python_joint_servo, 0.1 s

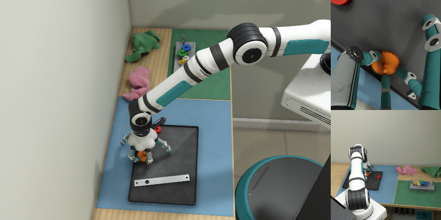R joints -48 75 55 0 50 -67, 520 514 24, 1 0 -100, -43 91 0, 41, tips 0 -28 146, 91 -29 144, 17 23 147, -17 23 146, -93 -30 143. Torso joints 808. Camera -72 1106 1307, 40 -49 -78, -80 -60 -3
arm.servo_j([-0.840, 1.309, 0.958, -0.005, 0.869, -1.167])
arm.gripper.move(0.041)
arm.move_thumb(0.000, -0.028, 0.146)
arm.move_index(0.091, -0.029, 0.144)
arm.move_middle(0.017, 0.023, 0.147)
arm.move_ring(-0.017, 0.023, 0.146)
arm.move_little(-0.093, -0.030, 0.143)
torso.move(0.808)

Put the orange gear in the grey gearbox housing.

arm.servo_j([-0.840, 1.310, 0.956, -0.005, 0.870, -1.166])
arm.gripper.move(0.026)
arm.move_thumb(0.000, -0.018, 0.142)
arm.move_index(0.089, -0.029, 0.145)
arm.move_middle(0.011, 0.015, 0.142)
arm.move_ring(-0.012, 0.016, 0.143)
arm.move_little(-0.090, -0.030, 0.145)
